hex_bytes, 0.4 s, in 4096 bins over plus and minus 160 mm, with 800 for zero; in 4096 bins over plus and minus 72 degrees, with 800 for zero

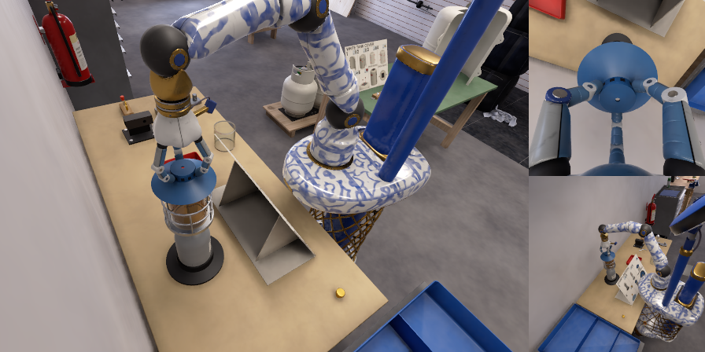R -131 445 444, 0 100 0, 40 0 -91, 49, tips 0 -31 146, 28 16 146, -29 17 146. Base. Camera 839, 7 71 70, 99 -10 0

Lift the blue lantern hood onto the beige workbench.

8037FB699800800800C268008008007F17FE7FC800800800800800800
